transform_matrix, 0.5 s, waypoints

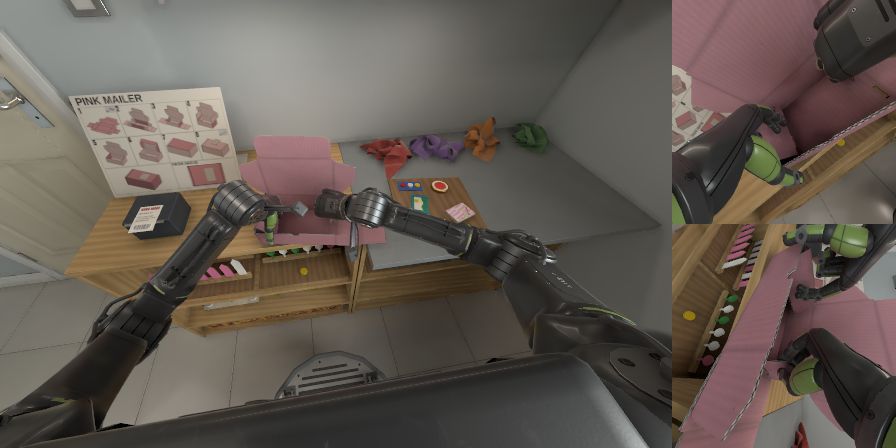R 527 -64 40, 59 -22 -78, 37 93 2, 0, tips 14 45 120, 22 57 124, 1 56 123, -10 43 56, -22 42 51. L 482 104 57, -2 8 -100, -99 14 3, 75, tips 15 0 125, 24 -93 125, 6 -88 125, -10 -40 66, -21 -39 59. Base. Head -8 52. Camera 92 -12 542, 61 -9 -79, -14 -99 0
right matrix: -0.721 0.370 0.586 0.527 0.298 0.929 -0.220 -0.064 -0.626 0.016 -0.780 0.040; gripper: 0.000; thumb: 0.014 0.045 0.120; index: 0.022 0.057 0.124; middle: 0.001 0.056 0.123; ring: -0.010 0.043 0.056; little: -0.022 0.042 0.051
left matrix: -0.139 -0.990 -0.017 0.482 -0.987 0.137 0.084 0.104 -0.081 0.028 -0.996 0.057; gripper: 0.075; thumb: 0.015 0.000 0.125; index: 0.024 -0.093 0.125; middle: 0.006 -0.088 0.125; ring: -0.010 -0.040 0.066; little: -0.021 -0.039 0.059
base: 0.000 0.000 0.000
head: -0.141 0.906

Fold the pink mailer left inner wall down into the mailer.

right matrix: -0.729 0.379 0.570 0.529 0.298 0.925 -0.235 -0.066 -0.616 -0.002 -0.788 0.027; thumb: 0.021 0.076 0.101; index: 0.020 0.040 0.116; middle: 0.005 0.040 0.114; ring: -0.010 0.044 0.055; little: -0.021 0.041 0.051
left matrix: -0.181 -0.983 -0.039 0.486 -0.980 0.184 -0.076 0.104 0.082 0.024 -0.996 0.061; gripper: 0.082; middle: 0.003 -0.100 0.126; little: -0.022 -0.040 0.058
